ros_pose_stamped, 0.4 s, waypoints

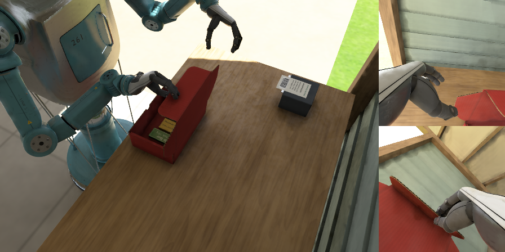R 483 -63 1018, 95 -3 -31, 31 -1 95, 0, tips 16 41 123, 22 54 125, 7 55 127. L 529 191 1025, 19 -72 -67, -97 -25 0, 66, tips 15 -6 124, 21 -87 125, 4 -88 125. Base. Camera 784 -575 1689, -26 52 -81, 90 43 0
right_pose: {position: {x: 0.4831, y: -0.0631, z: 1.0176}, orientation: {x: 0.583, y: 0.563, z: 0.409, w: 0.419}}
right_gripper: {position: 0.0000}
right_thumb: {thumb_x: 0.0158, thumb_y: 0.0408, thumb_z: 0.1230}
right_index: {index_x: 0.0221, index_y: 0.0537, index_z: 0.1249}
right_middle: {middle_x: 0.0069, middle_y: 0.0554, middle_z: 0.1266}
left_pose: {position: {x: 0.5292, y: 0.1914, z: 1.0246}, orientation: {x: 0.724, y: -0.559, z: 0.322, w: 0.246}}
left_gripper: {position: 0.0663}
left_thumb: {thumb_x: 0.0151, thumb_y: -0.0060, thumb_z: 0.1244}
left_index: {index_x: 0.0213, index_y: -0.0871, index_z: 0.1255}
left_middle: {middle_x: 0.0044, middle_y: -0.0875, middle_z: 0.1253}
base: {forward: 0.0000, left: 0.0000, turn_left: 0.000}

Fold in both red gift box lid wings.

right_pose: {position: {x: 0.4881, y: -0.0635, z: 0.9983}, orientation: {x: 0.562, y: 0.545, z: 0.434, w: 0.445}}
right_thumb: {thumb_x: 0.0188, thumb_y: 0.0705, thumb_z: 0.1071}
right_index: {index_x: 0.0196, index_y: 0.0362, index_z: 0.1167}
right_middle: {middle_x: 0.0045, middle_y: 0.0405, middle_z: 0.1190}
left_pose: {position: {x: 0.5301, y: 0.1913, z: 1.0243}, orientation: {x: 0.721, y: -0.562, z: 0.322, w: 0.247}}
left_thumb: {thumb_x: 0.0153, thumb_y: -0.0062, thumb_z: 0.1245}
left_index: {index_x: 0.0213, index_y: -0.0869, index_z: 0.1255}
left_middle: {middle_x: 0.0045, middle_y: -0.0872, middle_z: 0.1252}
base: {forward: -0.0003, left: 0.0000, turn_left: 0.000}
